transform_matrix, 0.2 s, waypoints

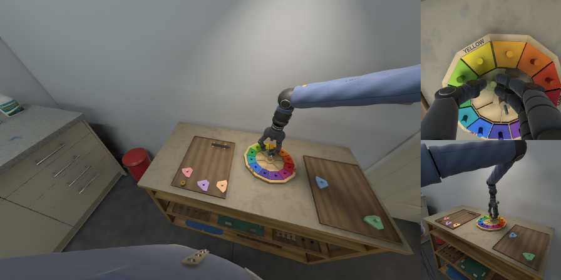R 797 -103 49, 0 0 -100, -21 -98 0, 15, tips 0 -19 176, 15 18 178, -15 18 178. Base. Camera 134 24 708, 66 25 -70, 35 -94 0
matrix: 0.979 -0.206 0.000 0.797 -0.206 -0.979 0.003 -0.103 0.000 -0.003 -1.000 0.049; gripper: 0.015; thumb: 0.000 -0.019 0.176; index: 0.015 0.018 0.178; middle: -0.015 0.018 0.178
base: 0.000 0.000 0.000

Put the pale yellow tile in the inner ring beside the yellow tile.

matrix: 0.979 -0.206 0.000 0.798 -0.206 -0.979 0.003 -0.103 0.000 -0.003 -1.000 0.048; gripper: 0.022; thumb: 0.000 -0.023 0.177; index: 0.015 0.022 0.178; middle: -0.015 0.021 0.178
